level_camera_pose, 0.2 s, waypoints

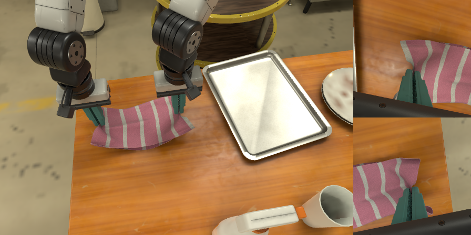R -220 581 334, 0 100 0, -98 0 -17, 4. L -2 582 372, 0 100 0, -99 0 -17, 3. Camera 654, -1 86 51, 100 1 0
R445645333500600500402500483004 L499645343500600500401500483003

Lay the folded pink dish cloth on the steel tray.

R450637337500600500400500491000 L505638342500600500400500491000
